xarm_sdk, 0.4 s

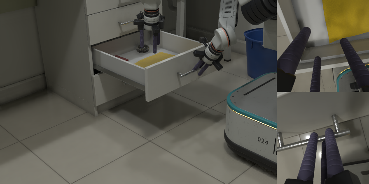R 416 164 41, 59 0 -81, 40 -87 30, 21. L 563 314 165, 13 -9 -99, 8 -99 10, 73. Camera -686 1483 789, 68 -58 -45, -67 -74 -4
right.set_servo_cartesian([415.5, 164.0, 41.1, 159.8, -30.9, 35.6])
right.set_gripper_position(151)
left.set_servo_cartesian([563.3, 313.6, 164.8, 174.0, -7.2, 5.5])
left.set_gripper_position(533)

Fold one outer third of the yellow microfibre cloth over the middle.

right.set_servo_cartesian([415.5, 163.0, 40.2, 159.8, -30.6, 35.5])
right.set_gripper_position(0)
left.set_servo_cartesian([641.4, 296.4, 127.2, 171.2, -10.6, 8.3])
left.set_gripper_position(437)
